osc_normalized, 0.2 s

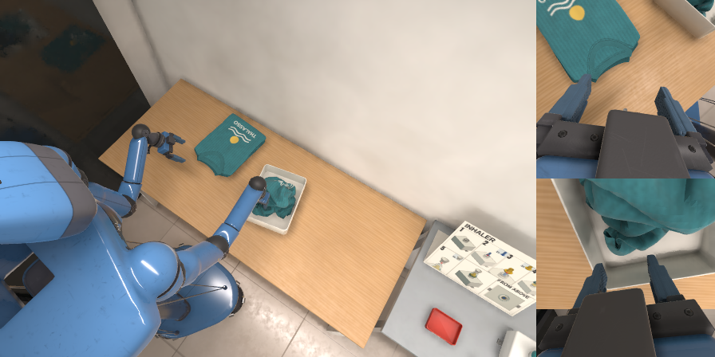R 554 -133 931, -1 0 -100, 27 -96 0, 60. L 490 291 1069, 41 -39 -83, -70 -71 0, 94. Base. Camera 168 -511 2388, 32 27 -91, 63 -78 0

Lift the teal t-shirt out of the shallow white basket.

[-0.001, 0.013, -0.023, -0.007, -0.006, 0.009, -0.28, -0.010, 0.012, -0.002, -0.003, -0.007, -0.008, -1.00, 0.000, 0.000, 0.000]
